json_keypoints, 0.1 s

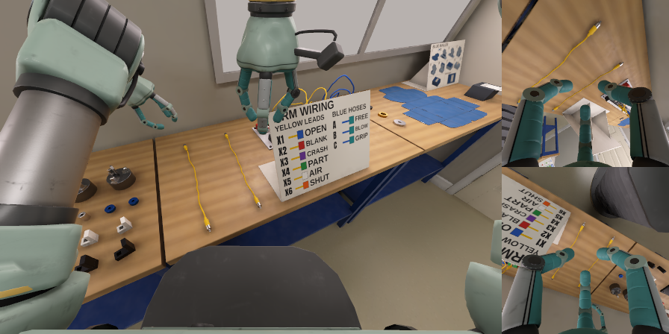R 398 -25 339, 0 0 -100, -38 93 0, 40, tips 0 -28 147, 25 14 147, -24 14 147. L 624 290 208, 18 -37 -91, 96 26 9, 45, tips 0 31 146, 27 -15 147, -26 -16 147. Base. Head 0 46. Camera 107 1 507, 69 0 -72, 0 -100 0
{"right": {"points": [398.4, -25.1, 459.1, 409.7, -52.8, 339.1, 387.1, 2.5, 339.1], "thumb": [0.0, -27.9, 146.7], "index": [24.6, 14.2, 146.7], "middle": [-23.8, 13.6, 146.6]}, "left": {"points": [601.6, 334.2, 316.8, 654.9, 298.2, 210.4, 592.2, 281.4, 204.6], "thumb": [0.0, 30.5, 146.5], "index": [26.7, -15.1, 146.8], "middle": [-26.3, -15.5, 146.5]}, "base": [0.0, 0.0, 0.000], "head": [0.001, 0.800]}

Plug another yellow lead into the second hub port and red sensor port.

{"right": {"points": [399.6, -25.1, 448.0, 410.6, -52.5, 328.0, 388.2, 2.3, 328.0], "thumb": [0.0, -27.7, 146.8], "index": [24.3, 13.9, 147.2], "middle": [-23.6, 13.6, 146.5]}, "left": {"points": [602.2, 333.6, 312.4, 655.3, 297.7, 205.9, 592.9, 281.0, 200.2], "thumb": [0.0, 30.0, 146.4], "index": [26.8, -15.1, 146.7], "middle": [-26.4, -15.6, 146.5]}, "base": [0.0, -0.1, 0.000]}
